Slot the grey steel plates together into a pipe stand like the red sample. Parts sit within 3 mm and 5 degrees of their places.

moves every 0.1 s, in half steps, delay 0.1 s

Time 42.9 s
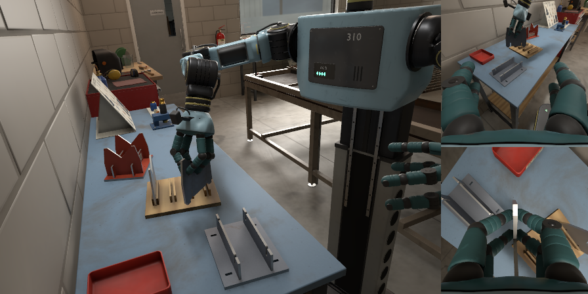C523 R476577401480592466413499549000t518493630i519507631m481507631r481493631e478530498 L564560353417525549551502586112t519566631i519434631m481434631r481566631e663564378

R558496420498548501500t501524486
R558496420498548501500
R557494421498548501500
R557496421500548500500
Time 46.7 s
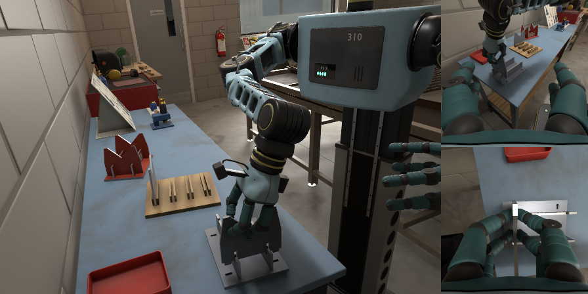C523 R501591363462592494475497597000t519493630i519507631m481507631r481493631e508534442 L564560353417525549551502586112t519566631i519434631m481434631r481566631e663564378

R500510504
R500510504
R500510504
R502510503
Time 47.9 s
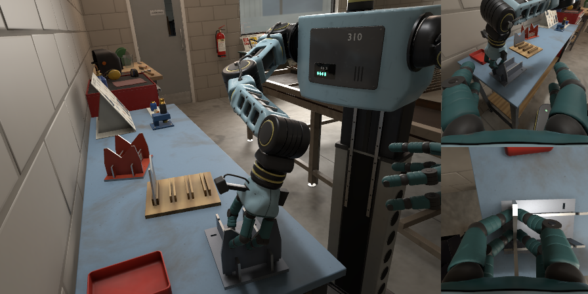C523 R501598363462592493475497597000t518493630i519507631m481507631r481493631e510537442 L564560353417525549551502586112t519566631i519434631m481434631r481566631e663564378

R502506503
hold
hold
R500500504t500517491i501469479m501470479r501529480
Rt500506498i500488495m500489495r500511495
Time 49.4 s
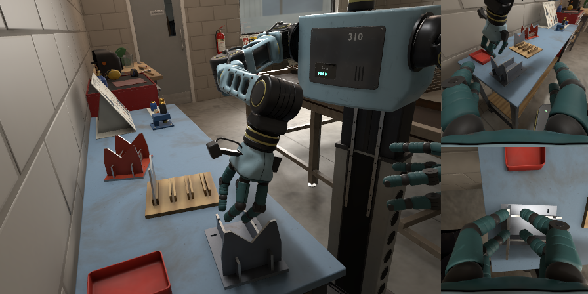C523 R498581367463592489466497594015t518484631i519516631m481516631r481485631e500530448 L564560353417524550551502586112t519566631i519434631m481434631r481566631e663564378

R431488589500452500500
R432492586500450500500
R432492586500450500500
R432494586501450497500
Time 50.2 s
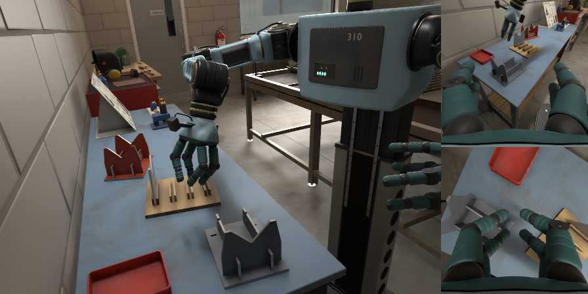C523 R475577394475592470420498560015t518484631i519516631m481516631r481485631e479530487 L564560353417524549551502586112t519566631i519434631m481434631r481566631e663564378

R431500585500450500500
R431500585499452498500
R431500582499452498500
R431500582499450498500
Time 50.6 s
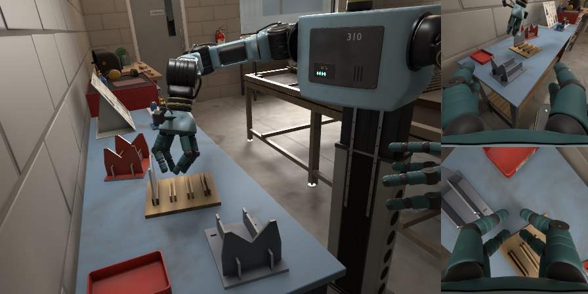C523 R463577408485592464406499535015t518484631i519516631m481516631r481485631e478529504 L564560353417524549551502586112t519566631i519434631m481434631r481566631e663564378

R431498582500450500500
R432500583500450500500
R433500581500450500500
R435502577500452500500
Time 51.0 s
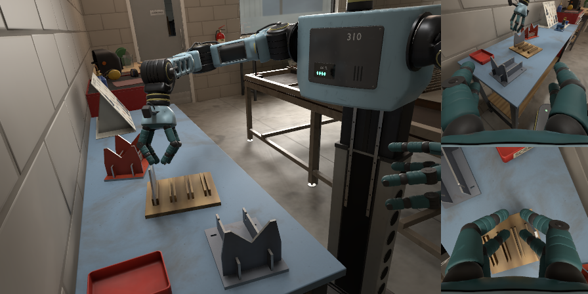C523 R452577421497592461400499507015t518484631i519516631m481516631r481485631e480528515 L564560353417525549551502586112t519566631i519434631m481434631r481566631e663564378

R447512562500462500500
R464522544500474500500
R483522525500486500500
hold
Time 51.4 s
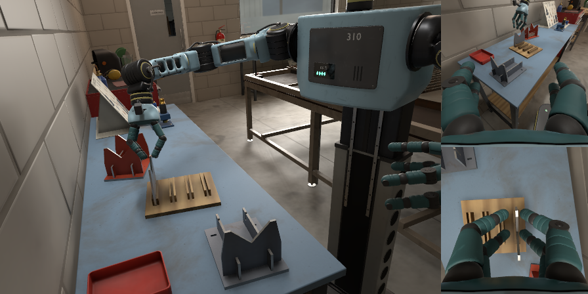C523 R443579432507592461401500483015t518484631i519516631m481516631r481485631e481529518 L564560354417525549551502586112t519566631i519434631m481434631r481566631e663564378

hold
R501498502
R501498502
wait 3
R503500498
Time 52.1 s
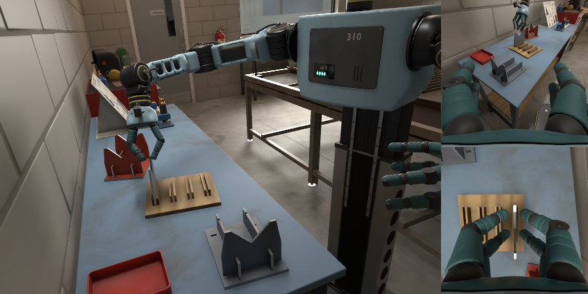C523 R441581434507592461402500481015t518484631i519516631m481516631r481485631e481529518 L564560353417525549551502586112t519566631i519434631m481434631r481566631e663564378

hold
hold
hold
hold
R501516502502500499500
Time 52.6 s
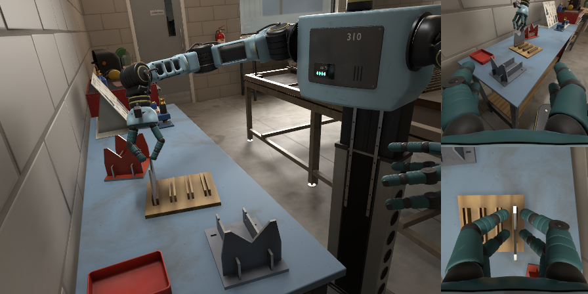C523 R442581433507592461402500481015t518484631i519516631m481516631r481485631e481529518 L564560353417525549551502586112t519566631i519434631m481434631r481566631e663564378

R501534502
R500556500
R500564500
R501562502
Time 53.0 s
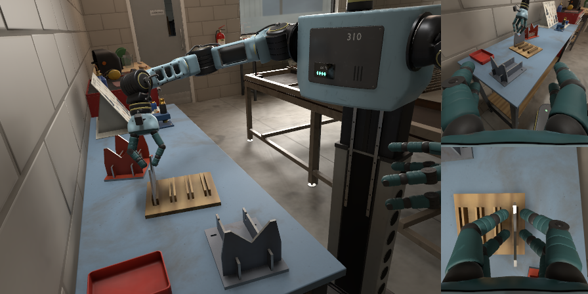C523 R441587433508592462402501480015t518484631i519516631m481516631r481485631e481531517 L564560353417525549551502586112t519566631i519434631m481434631r481566631e663564378

R502552503
R504532502
hold
R501504502
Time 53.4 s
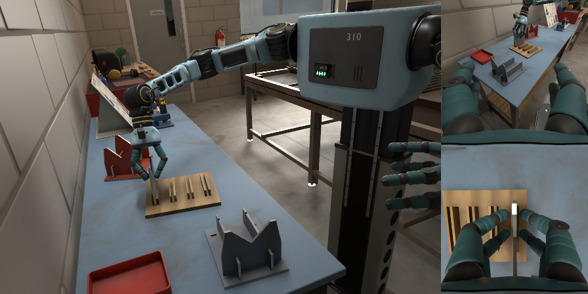C523 R442595433508592462402500481015t518484631i519516631m481516631r481485631e481534516 L564560353417525549551502586112t519566631i519434631m481434631r481566631e663564378

hold
hold
hold
R501500502500498500500t500504500i500495500m500495500r500504500
hold
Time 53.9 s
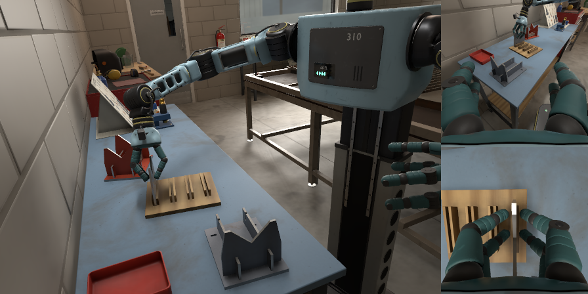C523 R441596433508592462402500481015t518484631i519516631m481516631r481485631e481534516 L564560353417525549551502586112t519566631i519434631m481434631r481566631e663564378

R501502502i500495500m500495500r500505500
Rt500504500i500495500m500495500r500505500
Rt500504500i500495500m500495500r500505500
Rt500504500i500495500m500495500r500505500
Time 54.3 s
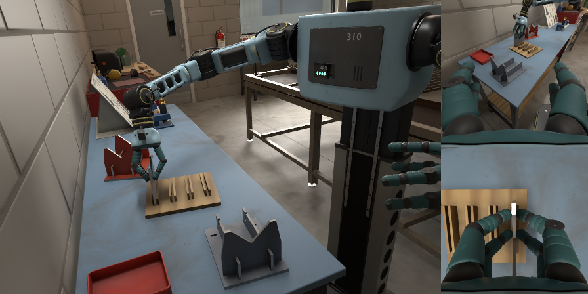C523 R441596433508592462402500480004t518489631i519510631m481510631r481490631e481534516 L564560353417525549551502586112t519566631i519434631m481434631r481566631e663564378

Rt500502500i500500499m500499500r500499500
Rt500509496i500485492m500485492r500515492
Rt500518489i500471481m500471481r500529481
Rt500525484i500462471m500462470r500538471
Ri500464472m500463471
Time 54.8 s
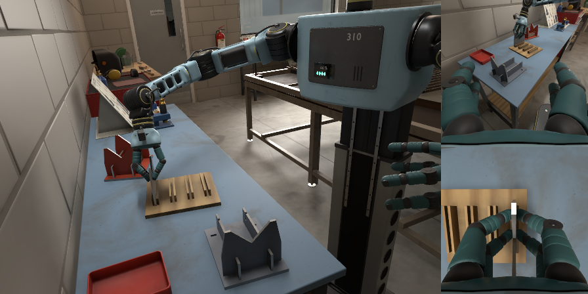C523 R441596433508592462402500480000t518492630i519507630m481507631r481492630e481534516 L564560353417525549551502586112t519566631i519434631m481434631r481566631e663564378

Rm500464472
R501498502t500523486r500536473
R501494502
R501478502
R503454501
R503422501
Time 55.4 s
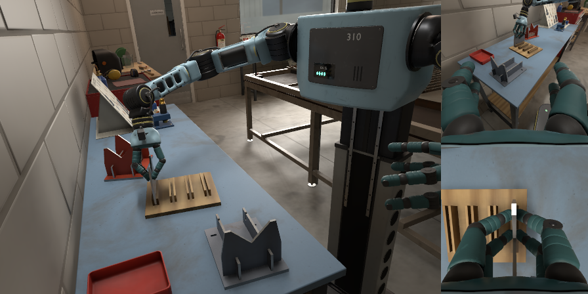C523 R441595433508592462402501480000t518493630i519507630m481507630r481493630e481534516 L564560353417525549551502586112t519566631i519434631m481434631r481566631e663564378

R508398497499504503500
R524404485501518502500e496464509
R541426471501532502500
R555456460500542500500
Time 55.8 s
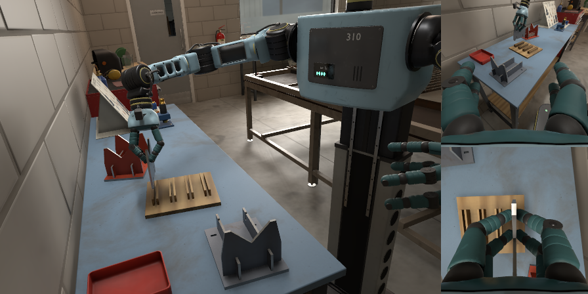C523 R443580432505592461401499485000t518493630i519507630m481507630r481493630e481530518 L564560354417525549551502586112t519566631i519434631m481434631r481566631e663564378

R559478458500546500500
R560490457499548498500
R563496457499548498500
R562496456499548498500
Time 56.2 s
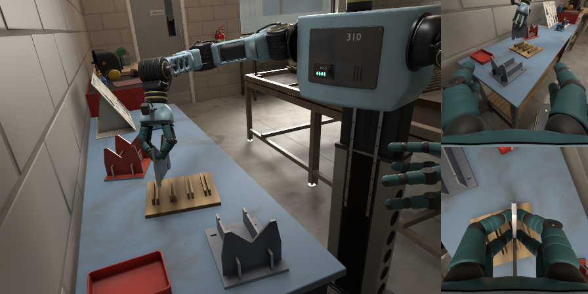C523 R452577425495592461401500512000t518493630i519507630m481507630r481493630e481528518 L564560353417525549551502586112t519566631i519434631m481434631r481566631e663564378

R562496456500548500500
R562496456500548500500
R562496456500548500500
R562496456500548500500
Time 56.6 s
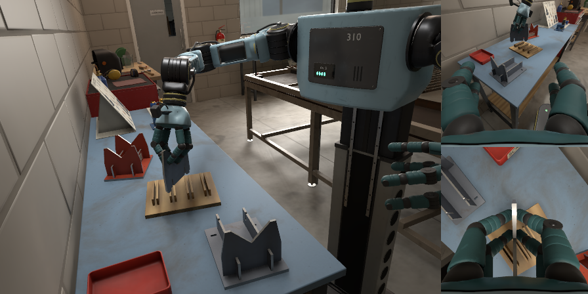C523 R462577417485592464408500539000t518493630i519507630m481507630r481493630e480528514 L564560353417525549551502586112t519566631i519434631m481434631r481566631e663564378

R562496456500548500500
R562496456500550500500
R562496456500550500500
R562496456500548500500
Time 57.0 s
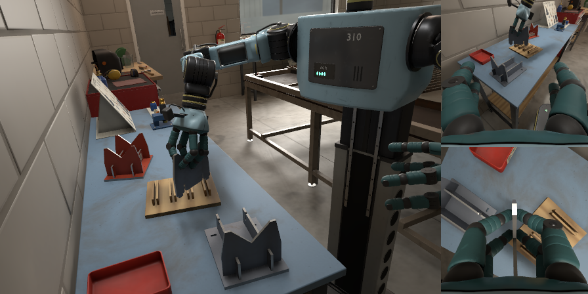C523 R472577409475592470423500563000t518493630i519507630m481507630r481493630e478530504 L564560353417525549551502586112t519566631i519434631m481434631r481566631e663564378

R562496456500548500500
R562496456500548500500
R562496456500548500500
R562496456500548500500
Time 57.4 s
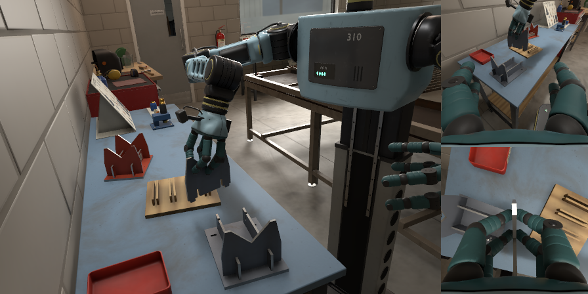C523 R482577401468592478444500583000t518493630i519507630m481507630r481493630e479531489 L564560353417525549551502586112t519566631i519434631m481434631r481566631e663564378

R559500458500548500500
R551514465498540501500
R540530474498532501500
R525542487
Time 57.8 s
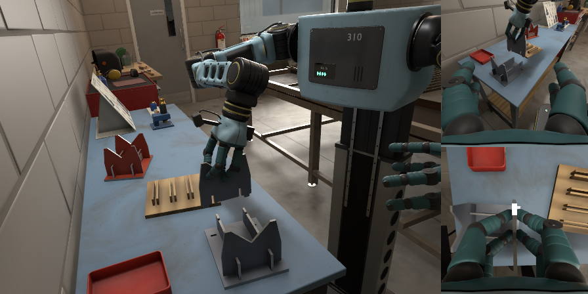C523 R491578394463592487467500594000t518493630i519507630m481507630r481493630e483532474 L564560353417525549551502586112t519566631i519434631m481434631r481566631e663564378

R512546497
R504532502
hold
R502502503500500500500i500464473m500463471
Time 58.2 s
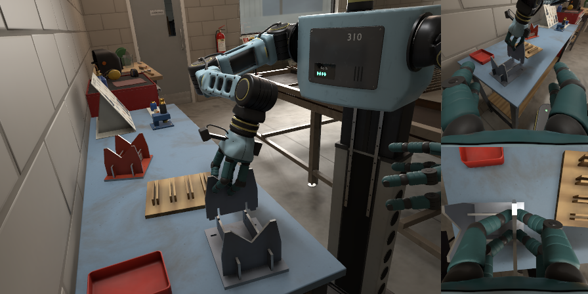C523 R493586393462592489472500596000t518493630i519507630m481507630r481493630e485536470 L564560353417525549551502586112t519566631i519434631m481434631r481566631e663564378

hold
hold
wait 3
R499496506
hold
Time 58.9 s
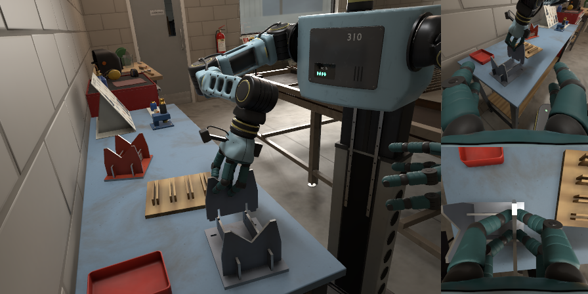C523 R493586393462592489472500596000t518493630i519507630m481507630r481493630e486536470 L564560353417525549551502586112t519566631i519434631m481434631r481566631e663564378

hold
hold
hold
R499498503502502496500
R499502503504504495500
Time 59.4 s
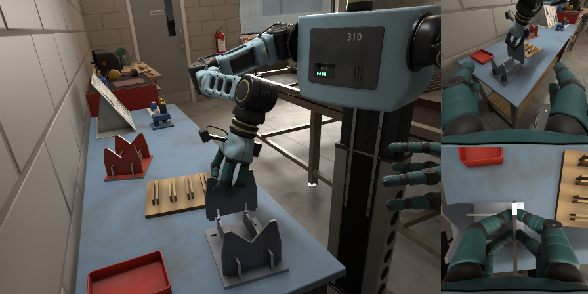C523 R493586393462592489472500596000t518493630i519507630m481507630r481493630e485536470 L564560353417525549551502586112t519566631i519434631m481434631r481566631e663564378

R499506503
R499510503
R502510503
R502510503
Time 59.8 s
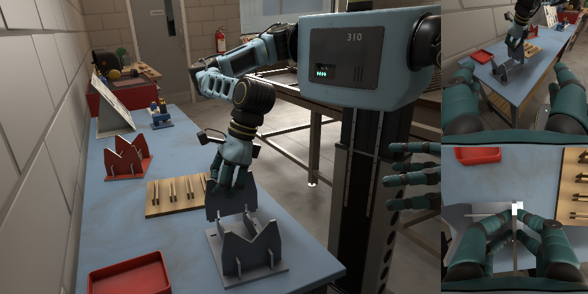C523 R492587393463593492474498597000t518493630i519507630m481507630r481493630e486537469 L564560353417525549551502586112t519566631i519434631m481434631r481566631e663564378

R502510503
R501510502
R499510503
R500510504
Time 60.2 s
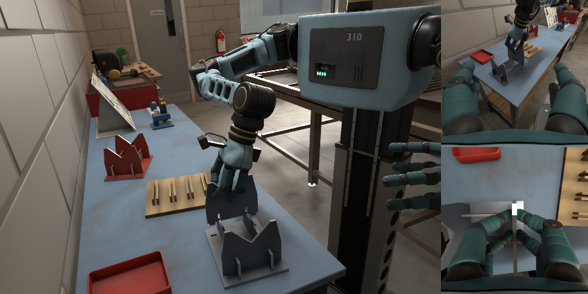C523 R492590393463593492474498597000t518493630i519507630m481507630r481493630e486538469 L564560353417525549551502586112t519566631i519434631m481434631r481566631e663564378

R500510504
R502508503
R502508503
R502510503
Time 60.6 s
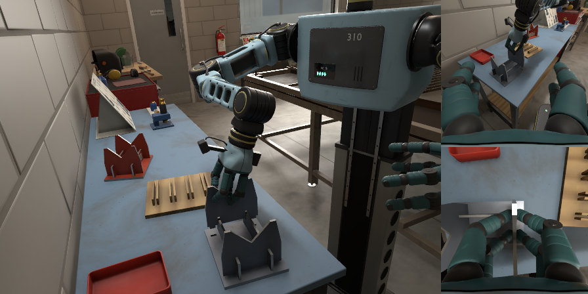C523 R492592393463593492474498597000t518493630i519507630m481507630r481493630e486538469 L564560353417525549551502586112t519566631i519434631m481434631r481566631e663564378

R502510503
R502510503
R501510502
R500510504
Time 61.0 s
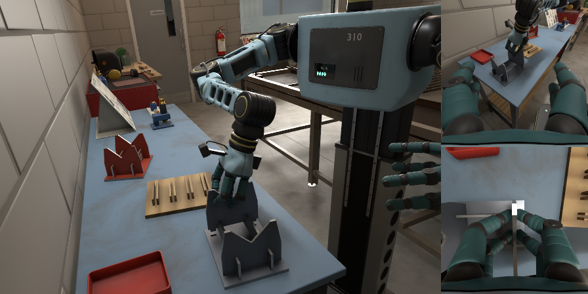C523 R492594393463593492474498597000t518493630i519507630m481507630r481493630e487539469 L564560353417525549551502586112t519566631i519434631m481434631r481566631e663564378

R500510504
R500510504
R501510502
R501510502
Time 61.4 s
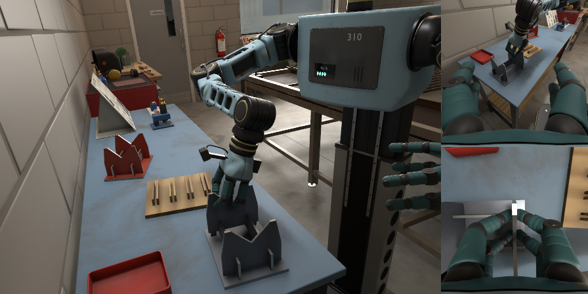C523 R492597393463593492474498597000t518493630i519507630m481507630r481493630e487540470 L564560353417525549551502586112t519566631i519434631m481434631r481566631e663564378

R502508503
R500508504
hold
hold
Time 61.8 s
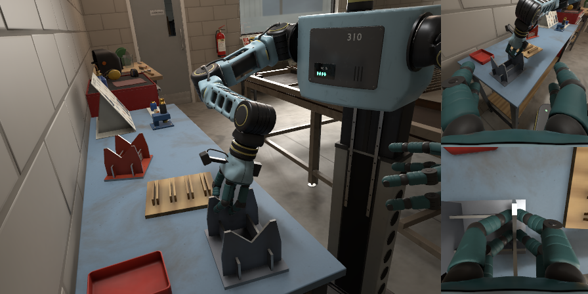C523 R492599393463593492474498597000t518493630i519507630m481507630r481493630e487541470 L564560353417525549551502586112t519566631i519434631m481434631r481566631e663564378

hold
R499500503t500512494i500480489m500479488r500520489
R499498503t499500500i500501500m500501500r500501500
Rt500498500i500502500m500502500r500498500
R499496503t500496500i500504500m500504500r500496500
R499476503t501489500i500511500m500511500r500489500
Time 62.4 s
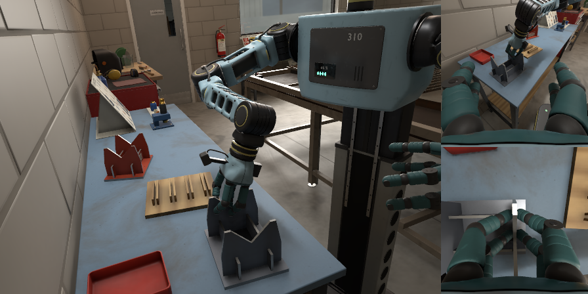C523 R492599393463593492474498597002t518491630i519509631m481509631r481491631e487541470 L564560353417524549551502586112t519566631i519434631m481434631r481566631e663564378

R500450504t501476500i500524499m500523499r500476499
R503414508t500482501i500519500m500519500r500481500
R505388516
R509384544r500496500
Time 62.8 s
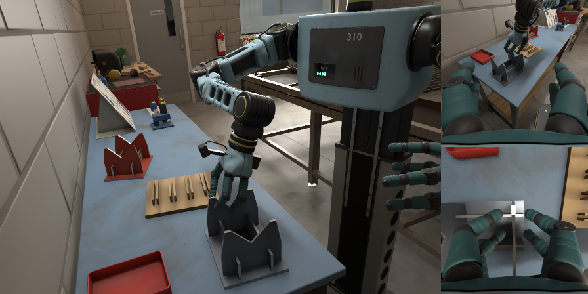C523 R492592393463593492474499597038t519472630i519526631m481526631r481474631e486538470 L564560353417524549551502586112t519566631i519434631m481434631r481566631e663564378

R514396574e469446548
R519416604e465430568
R521432619e466424581
R519450609e474436578
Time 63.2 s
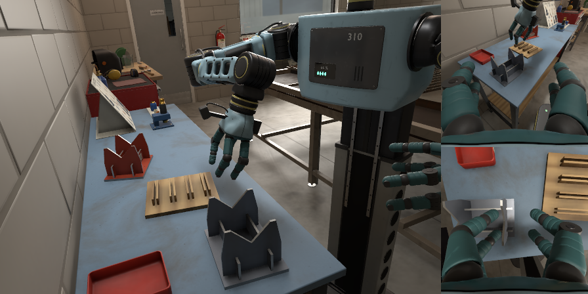C523 R494574403463592490474500596045t518470631i519531631m481531631r481470631e481529477 L564560353417524550551502586112t519566631i519434631m481434631r481566631e663564378

R517464586e483448563
R510478553e492466536
R506490527e497480518
hold
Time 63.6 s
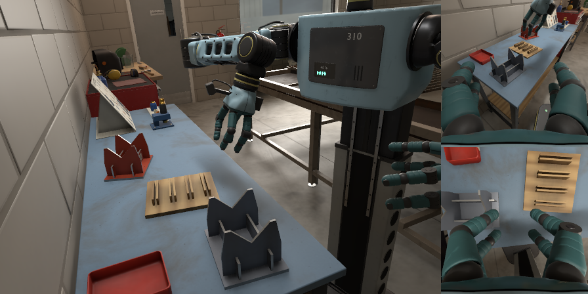C523 R497567418463592490474500596045t518470631i519531631m481531631r481470631e478520488 L564560353417524550551502586112t519566631i519434631m481434631r481566631e663564378

hold
hold
hold
hold
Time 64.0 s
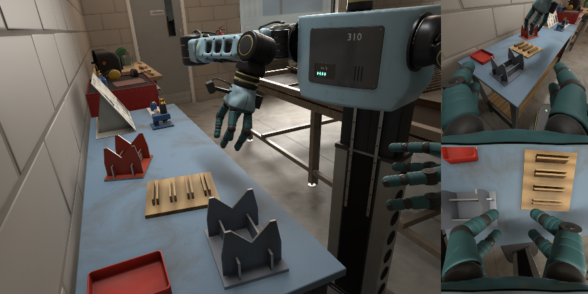C523 R497567419463593492474499597045t518470631i519531631m481531631r481470631e478519489 L564560353417525549551502586112t519566631i519434631m481434631r481566631e663564378

hold
hold
hold
hold
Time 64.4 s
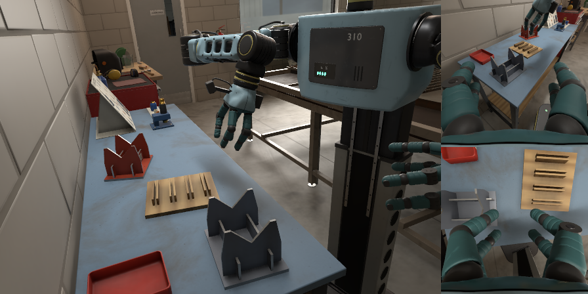C523 R497567419464593492474498597045t518470631i519531631m481531631r481470631e478519489 L564560353417525549551502586112t519566631i519434631m481434631r481566631e663564378

hold
hold
hold
hold
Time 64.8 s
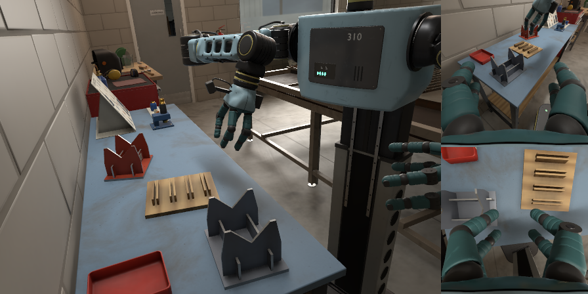C523 R497567419464593492474498597045t518470631i519531631m481531631r481470631e478519489 L564560353417525549551502586112t519566631i519434631m481434631r481566631e663564378

done
